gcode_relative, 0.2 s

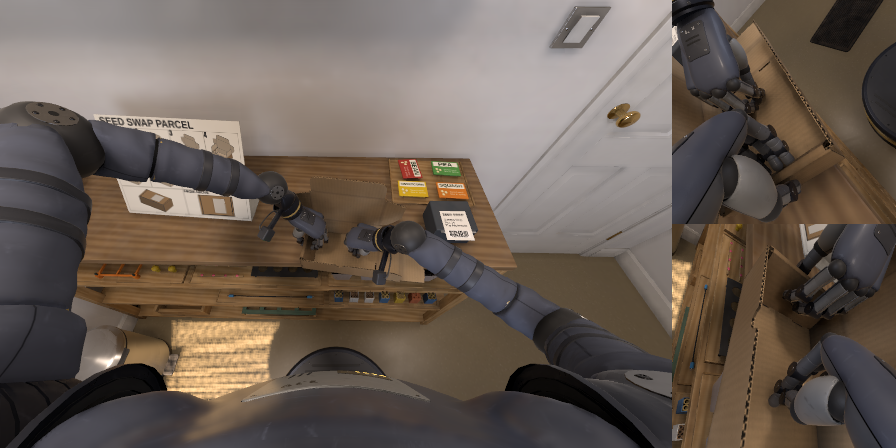R 441 -61 835, 12 -3 -99, 48 88 3, 0, tips 13 53 121, 20 41 121, 6 53 124, -13 51 122, -28 53 110. L 455 80 864, 3 18 -98, 14 97 18, 15, tips 16 -32 123, 21 -61 124, 4 -63 124, -12 -62 121, -28 -64 109. Base. Head 0 56. Camera 118 0 1465, 56 0 -83, 0 -100 0

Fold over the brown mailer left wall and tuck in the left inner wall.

T2 G91 G1 X0.1 Y1.5 Z-1.5 A-0.9 B0.2 C0.0 S0.1
T2 M100 (middle) -0.1 1.2 0.4
